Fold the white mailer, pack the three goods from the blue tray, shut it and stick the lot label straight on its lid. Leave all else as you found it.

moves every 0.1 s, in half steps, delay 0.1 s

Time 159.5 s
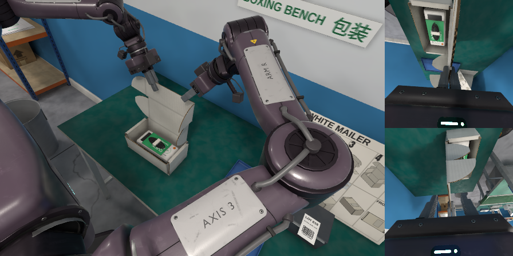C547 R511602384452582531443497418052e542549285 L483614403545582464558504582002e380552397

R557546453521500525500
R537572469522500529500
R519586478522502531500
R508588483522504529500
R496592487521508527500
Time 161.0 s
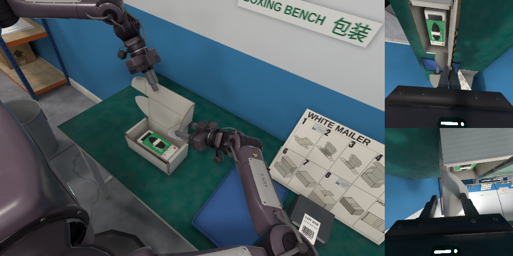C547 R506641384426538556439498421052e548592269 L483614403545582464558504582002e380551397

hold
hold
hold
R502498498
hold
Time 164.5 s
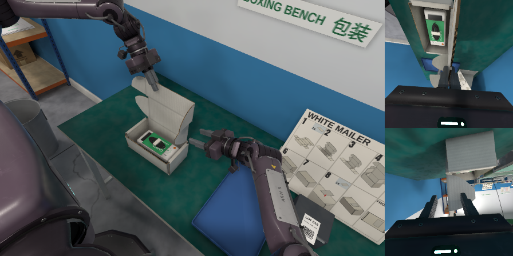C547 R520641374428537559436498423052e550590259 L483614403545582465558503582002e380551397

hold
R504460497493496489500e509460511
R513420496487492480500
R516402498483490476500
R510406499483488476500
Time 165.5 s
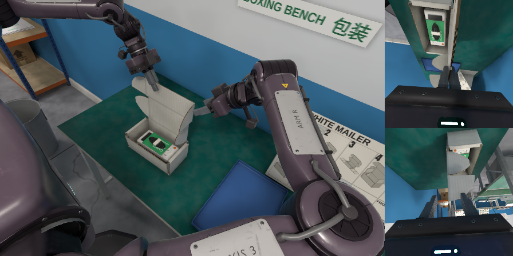C547 R519607377444573539443499418052e550560271 L483614403545582464558504582002e380552397

R445490535487498480500
R447520533491500491500
R456540528494500499500
R465548521
R470542516
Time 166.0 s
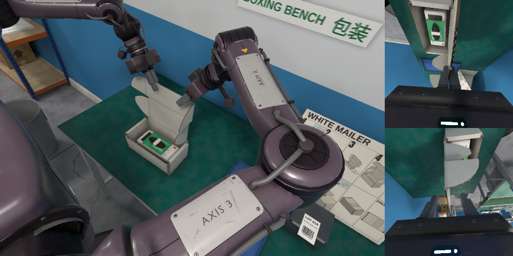C547 R506609386452582530443497418052e542552287 L483614403545582464558504582002e380552397

R481524506
hold
R501498496
hold
R501500496500500500493
hold
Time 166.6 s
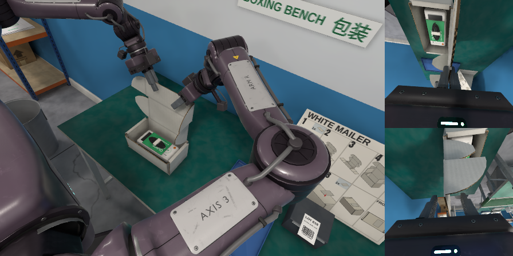C547 R503614388452582531443497418052e541556290 L483614403545582465558503582002e380552397

hold
R499498496502500500493
hold
R501498496500500500493
hold
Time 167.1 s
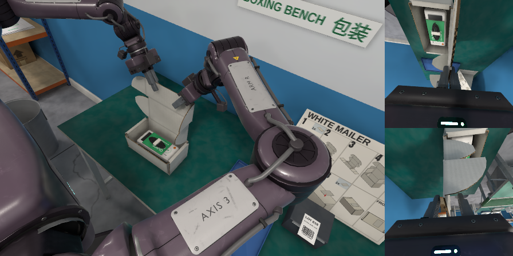C547 R503614388452582531443498418040e541556289 L483614403545582465558504582002e380552397

R501498496500500500493
hold
R499498496500500500493
hold
R499498496500500500493
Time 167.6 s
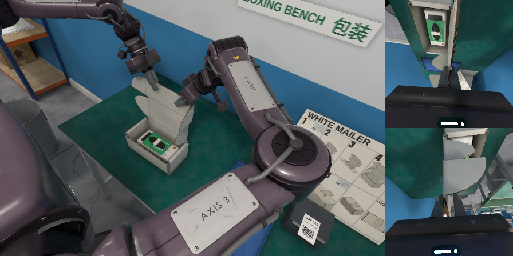C547 R503614388452582531443497418019e541556290 L483614403545582464558504582002e380552397

R501498496
R501498496502500500496
hold
R499498496500500500497
hold
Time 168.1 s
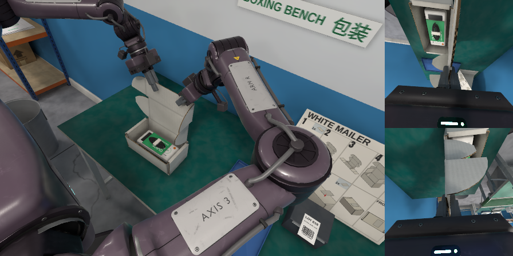C547 R503614388452582531443498418006e541556289 L483614403545582464558504581002e380552397

hold
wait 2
L500498498500498500540
L500498498500498500540
L500498498500500500540
L500498498500500500540
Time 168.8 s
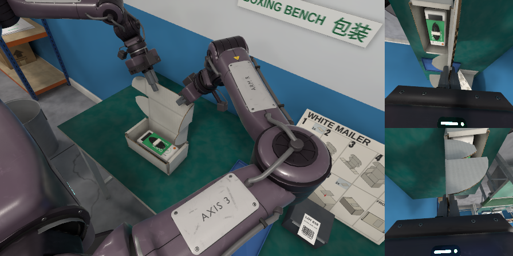C547 R503614388452582531442497418002e541556289 L483614403545582464558504581003e380552397

L498498498500498500540
L499498496500498500527
hold
hold
L487480504502500500500
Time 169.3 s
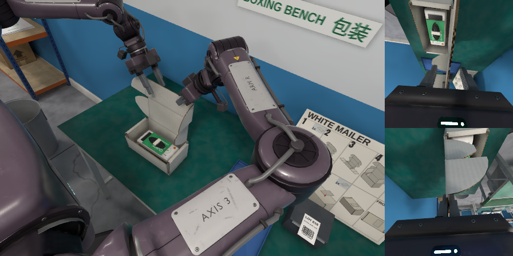C547 R503614388452582531442498418002e541556289 L483614403545582464557504582052e380552397

L465446518504500499500
L453434536496496485500
L454450558481490465500
L460482573470486452500
L463512578469486449500
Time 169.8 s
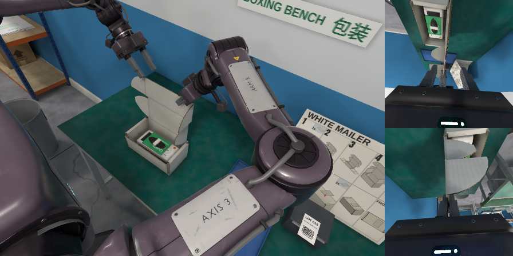C547 R503614388452582532442498418002e541556289 L474603411557573462555501584052e369554394

L466536570472486452500
L472552555476486456500
L477562535479488461500
L485566508483492463500
L487558478486496472500
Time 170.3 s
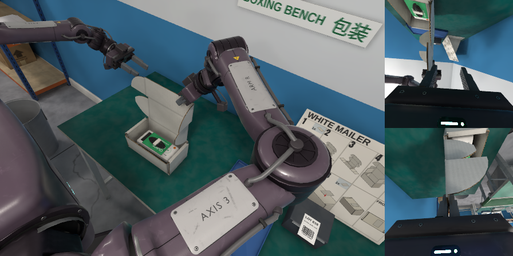C547 R503614388452582531442498418002e541556289 L466613429585532458544501590052e358571391

L482532453492498485500
L482508437
L493498434
L509498437
L524498443
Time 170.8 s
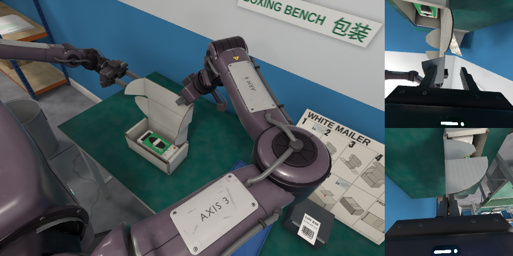C547 R503614388452582531443498418002e541556289 L462621418589517458543501590052e350576386

L537498449500504500500
L546498456500516500500e537506525
L553498463500522500500e557508538
L561500470502522500500
L552500477502516500500
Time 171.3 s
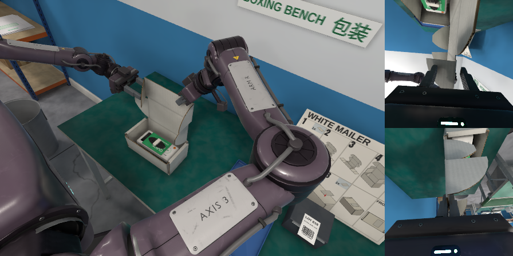C547 R503614388452582531443497418002e541556289 L474621405584517448553501585052e355576389

L528498488500508500500
hold
hold
hold
L500498498500500500474
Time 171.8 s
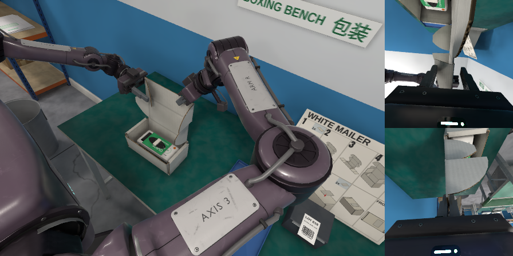C547 R503614388452582532442498418002e541556289 L479621403580517443558501582052e362577393

hold
hold
L499498496
L499498496
hold
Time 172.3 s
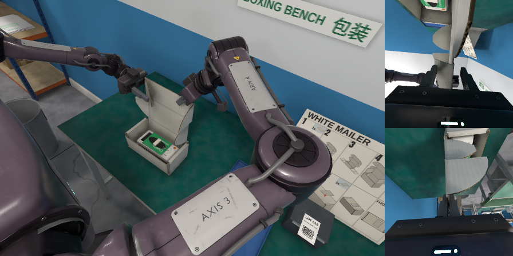C547 R503614388452582531442498418002e541556289 L479622403580517443558501582052e362577393

hold
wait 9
L501498496500500500526
hold
hold
hold
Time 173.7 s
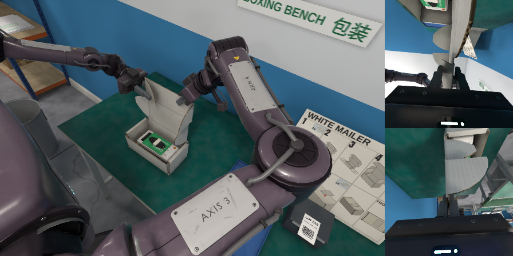C547 R503614388452582531442498418002e541556289 L480622403580517443558501582026e362578393

hold
hold
L492496501502498500500
L470496514502496500500
L450496526500494500500
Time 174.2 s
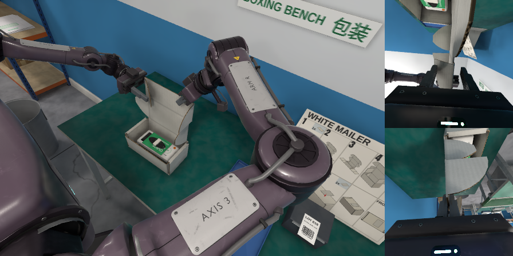C547 R503614388452582531442498418002e541556289 L478621404581517444557500582052e361577393

L444498529500492500500
L446498527500492500500
L446498525500492500500
L457498522500494500500
L476498511
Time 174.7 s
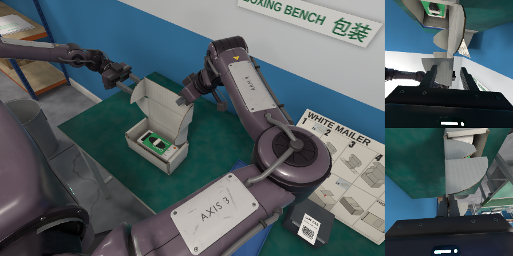C547 R503614388452582531443498418002e541556289 L463621412585517450551501586052e352575387

hold
hold
hold
L521498481500490500500
L541498465500484500500
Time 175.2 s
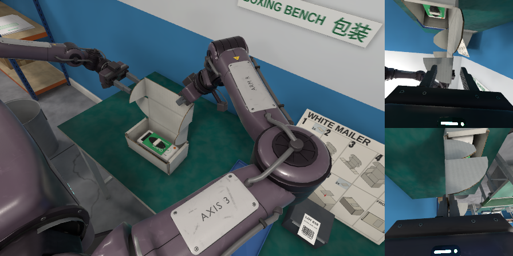C547 R503614388452582531443498418002e541556289 L462621413585517450551501586052e351575387

L548496460500498500500
L551494465502516500500
L556498471500522500500
L554500477500518500500e562506535
L532498484500510500500
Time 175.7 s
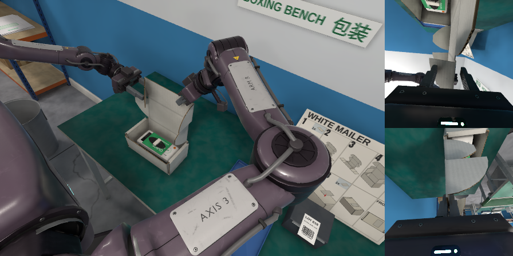C547 R503614388452582531443498418002e541556289 L476621404582517445555501583052e357577390

L511496491
hold
hold
L498498498502500500467
hold
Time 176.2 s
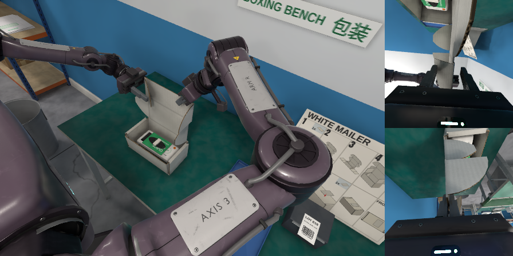C547 R503614388452582531442498418002e541556289 L479621403580517443558501582052e361577393

L500498498500500500500
hold
hold
hold
hold
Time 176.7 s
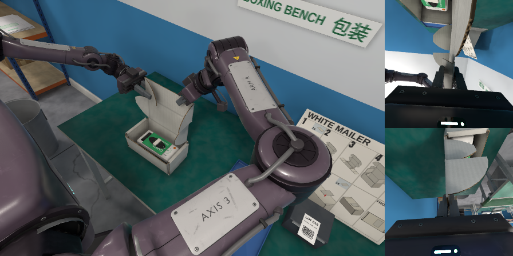C547 R503614388452582531442498418002e541556289 L479621403580517443558501582019e361577393

hold
L500498498500500500533
hold
hold
hold
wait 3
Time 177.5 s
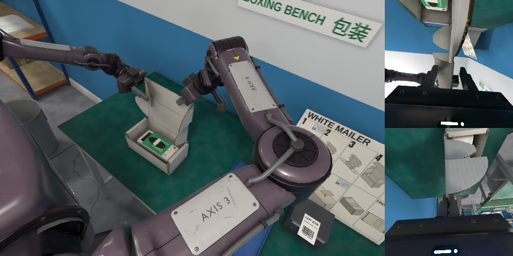C547 R503614388452582531442498418002e541556289 L479621403580517443558501582052e361577393

hold
L488498502500498500500
L466498516500494500500
L450498528500492500500
L445498531500492500500
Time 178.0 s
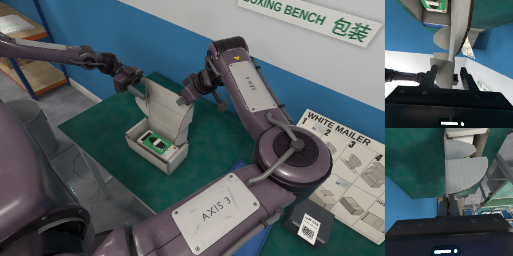C547 R503614388452582531442498418002e541556289 L476621405581517445556501583052e359577391

L447500531502494500500
L448500527502494500500
L461498519500494500500
L481498507
hold
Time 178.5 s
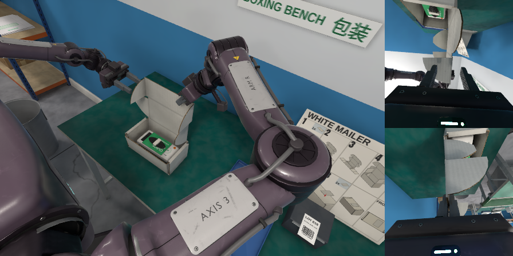C547 R503614388452582531443498418002e541556289 L461621413585518450550501586052e351575387

hold
hold
L510506532505494505500
L520518563509488511500
L522530563510488513500
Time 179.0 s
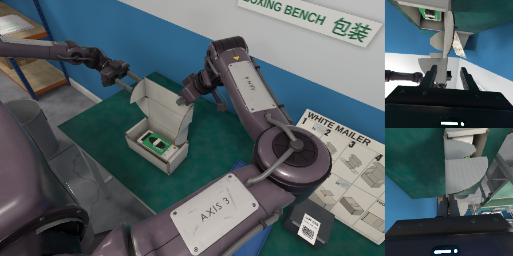C547 R503614388452582531442498418002e541556289 L463623419586521454547500588052e352575387

L518544549510490513500
L515560522508494513500
L510570497508498513500
L501558476507500511500
L491534462503500506500
